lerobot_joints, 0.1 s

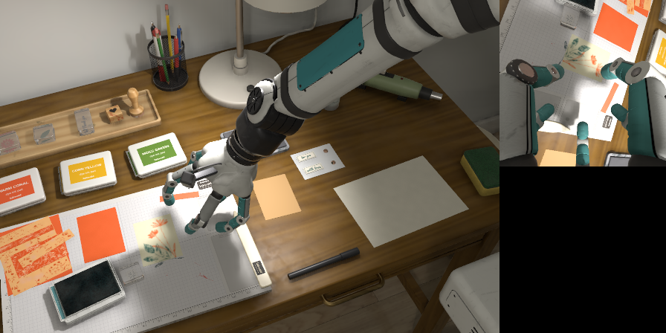R joints -41 35 108 58 20 22, 482 458 837, 14 49 -86, 85 -51 -16, 86, tips 0 -51 146, 48 -16 147, 30 41 146, -30 41 147, -49 -16 147. Torso joints 617. Camera -65 578 1589, 60 -24 -76, -37 -93 -1
{"j1.pos": -40.7, "j2.pos": 34.8, "j3.pos": 107.9, "j4.pos": 57.8, "j5.pos": 19.6, "j6.pos": 21.9, "grip.pos": 54, "thumb_x.pos": 0.0, "thumb_y.pos": -50.6, "thumb_z.pos": 146.5, "index_x.pos": 47.9, "index_y.pos": -15.8, "index_z.pos": 146.7, "middle_x.pos": 29.7, "middle_y.pos": 41.2, "middle_z.pos": 146.3, "ring_x.pos": -30.2, "ring_y.pos": 41.3, "ring_z.pos": 146.6, "little_x.pos": -48.6, "little_y.pos": -15.9, "little_z.pos": 146.6, "t1.pos": 617.3}

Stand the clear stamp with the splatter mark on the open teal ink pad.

{"j1.pos": -44.6, "j2.pos": 37.1, "j3.pos": 103.2, "j4.pos": 53.9, "j5.pos": 21.9, "j6.pos": 24.6, "grip.pos": 54, "thumb_x.pos": 0.0, "thumb_y.pos": -50.8, "thumb_z.pos": 146.5, "index_x.pos": 48.5, "index_y.pos": -15.8, "index_z.pos": 146.3, "middle_x.pos": 29.7, "middle_y.pos": 41.0, "middle_z.pos": 146.3, "ring_x.pos": -30.8, "ring_y.pos": 41.2, "ring_z.pos": 146.5, "little_x.pos": -49.0, "little_y.pos": -15.4, "little_z.pos": 146.5, "t1.pos": 617.3}
